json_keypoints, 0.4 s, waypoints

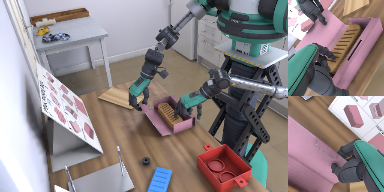R 534 -88 74, -14 1 -99, 98 -12 -14, 0, tips 18 51 119, 21 62 123, 8 59 127, -12 62 121, -27 88 110. L 405 49 43, 8 -6 -100, -77 63 -10, 55, tips 15 1 124, 15 -94 126, 6 -43 74, -10 -40 66, -21 -39 59. Base. Camera 959 660 690, -42 -72 -55, -83 54 -8
{"right": {"points": [550.7, -89.6, 192.4, 524.6, -86.6, 74.9, 544.3, -89.0, 72.2], "thumb": [17.9, 50.8, 119.0], "index": [20.8, 62.1, 122.9], "middle": [8.0, 59.3, 126.9], "ring": [-11.8, 62.0, 120.7], "little": [-27.3, 87.6, 109.7]}, "left": {"points": [396.0, 56.6, 162.9, 376.3, 72.9, 39.8, 433.9, 25.9, 47.0], "thumb": [14.9, 0.9, 124.2], "index": [14.9, -94.0, 125.7], "middle": [6.2, -43.5, 74.5], "ring": [-9.5, -40.4, 65.9], "little": [-21.4, -39.2, 59.4]}, "base": [0.0, 0.0, 0.000]}

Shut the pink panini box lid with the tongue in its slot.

{"right": {"points": [535.7, -86.0, 202.4, 516.9, -83.9, 83.5, 536.7, -86.4, 82.0], "thumb": [19.3, 71.5, 106.4], "index": [20.4, 55.5, 120.6], "middle": [4.8, 36.9, 115.9], "ring": [-11.8, 59.4, 120.1], "little": [-27.4, 88.7, 109.7]}, "left": {"points": [396.7, 57.0, 158.6, 376.0, 74.0, 35.7, 433.8, 26.8, 42.3], "thumb": [14.4, 0.2, 124.0], "index": [15.2, -94.3, 125.7], "middle": [6.2, -43.5, 74.6], "ring": [-9.5, -40.5, 65.4], "little": [-21.2, -39.4, 59.0]}, "base": [0.0, -0.1, 0.000]}
